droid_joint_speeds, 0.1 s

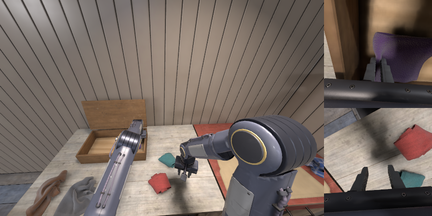R joints -42 27 -34 126 -8 35 38, 347 -153 152, 0 0 -100, 35 94 0, 42. L joints -20 80 -41 47 20 54 0, 682 134 45, 14 5 -99, 0 100 5, 10. Torso joints 563. Base. Camera 62 -7 795, 83 -6 -56, -8 -100 0

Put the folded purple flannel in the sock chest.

[0.00, 0.00, 0.00, 0.00, 0.00, 0.00, 0.00, 0.62, -0.05, -0.07, 0.02, 0.07, 0.01, -0.03, -0.01, 0.75, 0.000, 0.000, 0.000, 0.00]
